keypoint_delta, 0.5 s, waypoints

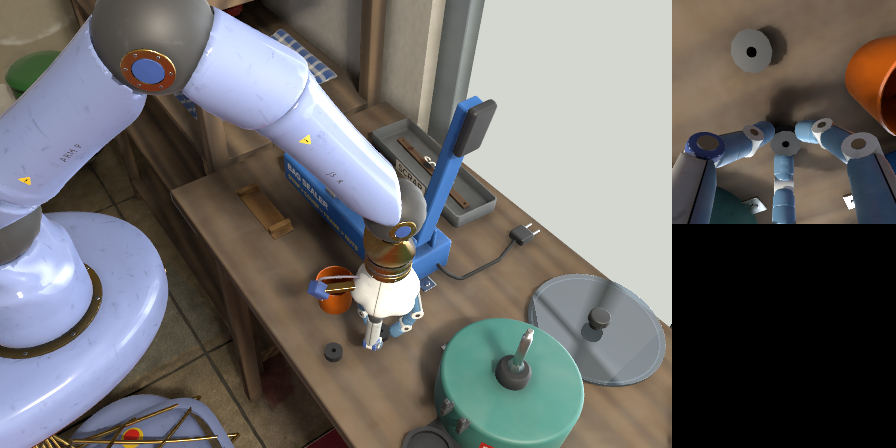R 66 744 491, 0 100 1, 37 -1 93, 22, tips 0 -18 147, 17 10 148, -17 10 148. Base. Camera 1562, 0 73 69, 100 0 0

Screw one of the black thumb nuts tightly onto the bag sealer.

R500472500509500515492500486t500510494i486492491m514492491 B500500500
